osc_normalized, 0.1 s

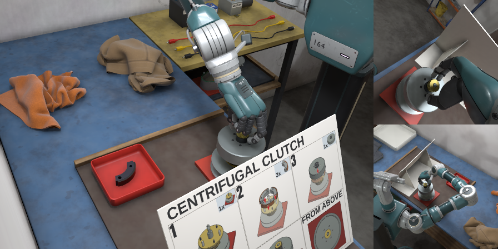R 448 16 160, 0 0 -100, -8 100 0, 39, tips 15 20 124, 24 73 126, 6 74 125, -10 40 66, -22 39 59. Base. Camera 1017 379 743, -54 -52 -66, -73 68 6

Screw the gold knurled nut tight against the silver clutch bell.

[0.000, 0.000, 0.000, -0.001, 0.003, 0.350, 0.19, 0.000, 0.000, 0.000, 0.000, 0.000, 0.000, 0.000, 0.000, 0.000, 0.000, 0.000, 0.000, 0.000, 0.000, 0.000, 0.000, 0.000, 0.000]
